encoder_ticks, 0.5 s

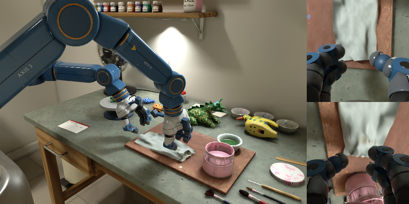R joints 7 39 -20 87 -3 36 -20, 553 -376 82, 22 -2 -98, 98 0 22, 26, tips 0 -25 115, 15 24 117, -15 24 117. L joints 6 87 69 74 -90 59 68, 560 -197 82, 21 -47 -86, -98 -5 -21, 34, tips 0 29 115, 15 -27 116, -15 -29 117. Torso joints 132. Camera -23 -741 491, 72 59 -37, 63 -78 -1
2124,2495,1817,3038,2010,2453,1820,26,0,-25,115,15,24,117,-15,24,117,2112,3036,2835,2892,1025,2715,2820,34,0,29,115,15,-27,116,-15,-29,117,132

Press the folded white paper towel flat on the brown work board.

2142,2643,1807,2801,2004,2657,1839,21,0,-23,115,15,21,117,-15,22,117,2080,3092,2847,2757,1082,2716,2718,39,0,31,116,15,-30,117,-15,-30,118,132
